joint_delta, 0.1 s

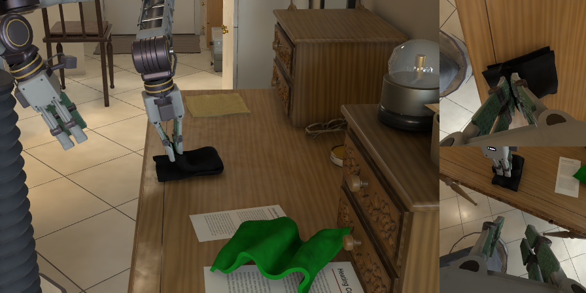R joints 89 22 -91 119 -107 67 49, 406 135 149, 19 40 -90, 80 -59 -10, 44. L joints 107 76 -122 124 74 -77 15, 465 364 48, 11 15 -98, 56 81 18, 6. Torso joints 259. Camera 1388 -531 627, -60 69 -41, 75 66 0

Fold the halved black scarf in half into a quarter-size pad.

L501500501503500498503499
